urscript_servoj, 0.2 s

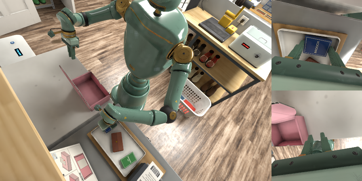R joints 53 43 -30 117 118 -134 101, 477 -221 144, 21 24 -95, 2 -97 -24, 22. L joints 65 36 -58 88 106 -123 -8, 533 236 31, -1 0 -100, -100 5 1, 69. Torso joints 311. Base. Camera 672 372 785, -47 -24 -85, -72 66 22
servoj([0.9250, 0.7427, -0.5292, 2.0440, 2.0640, -2.3472, 1.7611]) # right
rq_move(203) # right
servoj([1.1416, 0.6354, -1.0178, 1.5281, 1.8522, -2.1430, -0.1463]) # left
rq_move(95) # left
set_torso([0.311])
set_base([0.000, 0.000, 0.0000])

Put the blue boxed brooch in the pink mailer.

servoj([1.1651, 0.6428, -1.0264, 1.5426, 1.8862, -2.1638, -0.1202]) # left
rq_move(111) # left
